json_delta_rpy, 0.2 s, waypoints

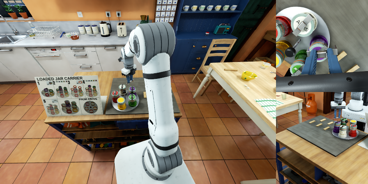R 591 12 177, 1 0 -100, 58 -81 1, 21. Camera -1 127 686, 65 -20 -73, -29 -96 0

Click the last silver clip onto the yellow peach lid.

{"arm": {"position": {"x": -34.0, "y": 29.3, "z": 7.2}, "rotation": {"roll": 0.2, "pitch": 0.5, "yaw": 10.1}, "grip": 0.09}}
